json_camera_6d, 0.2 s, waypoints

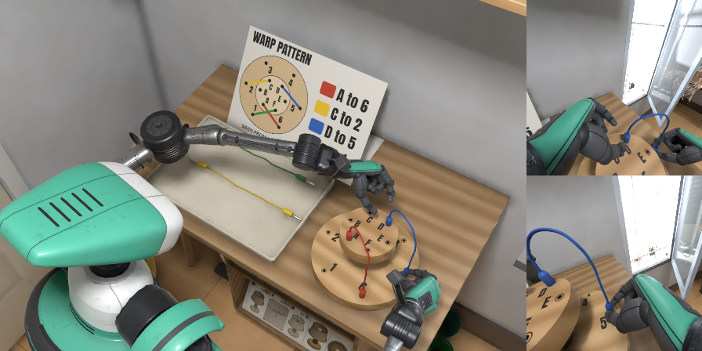R 332 228 1400, -18 -19 96, 96 -27 13, 1, tips 16 36 124, 16 59 126, 7 45 62, -10 43 56, -22 41 51. L 267 62 1373, 43 84 32, -81 52 -28, 19, tips 15 -23 125, 15 -71 125, 6 -43 74, -10 -40 66, -22 -39 59. Base. Camera 1356, -5 -59 -80
{"right": {"position": [0.332, 0.228, 1.400], "rotation": [-0.231, -0.945, -0.231, 0.956, -0.265, 0.128], "gripper": 0.001, "thumb": [0.016, 0.036, 0.124], "index": [0.016, 0.059, 0.126], "middle": [0.007, 0.045, 0.062], "ring": [-0.010, 0.043, 0.056], "little": [-0.022, 0.041, 0.051]}, "left": {"position": [0.267, 0.062, 1.373], "rotation": [0.405, 0.138, -0.904, -0.806, 0.520, -0.282], "gripper": 0.019, "thumb": [0.015, -0.023, 0.125], "index": [0.015, -0.071, 0.125], "middle": [0.006, -0.043, 0.074], "ring": [-0.010, -0.040, 0.066], "little": [-0.022, -0.039, 0.059]}, "base": [0.000, 0.000, 0.000]}

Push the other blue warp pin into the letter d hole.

{"right": {"position": [0.332, 0.231, 1.405], "rotation": [-0.231, -0.945, -0.230, 0.956, -0.265, 0.129], "gripper": 0.000, "thumb": [0.018, 0.053, 0.118], "index": [0.018, 0.041, 0.119], "middle": [0.007, 0.045, 0.062], "ring": [-0.010, 0.043, 0.056], "little": [-0.021, 0.041, 0.051]}, "left": {"position": [0.267, 0.062, 1.373], "rotation": [0.405, 0.138, -0.904, -0.806, 0.520, -0.282], "gripper": 0.019, "thumb": [0.015, -0.023, 0.125], "index": [0.015, -0.071, 0.125], "middle": [0.007, -0.043, 0.074], "ring": [-0.010, -0.040, 0.066], "little": [-0.022, -0.039, 0.059]}, "base": [0.000, 0.000, 0.000]}
